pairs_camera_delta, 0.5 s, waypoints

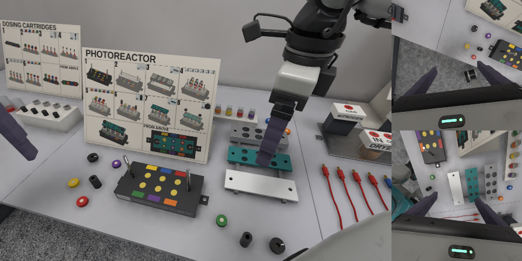R 160 17 378, 0 74 68, 53 -58 63, 120. L -383 54 332, 0 73 68, 96 -19 20, 128. Base. Head -25 43. Camera 450, 0 -74 -68

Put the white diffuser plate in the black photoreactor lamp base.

R: position x=+6 y=+87 z=+75 rotation rx=+0.1 ry=-12.7 rz=-11.6 grip=-45 | L: position x=+0 y=+0 z=+0 rotation rx=+0.1 ry=+0.0 rz=-0.1 | base forward=+0 left=+0 turn_left=+0.0
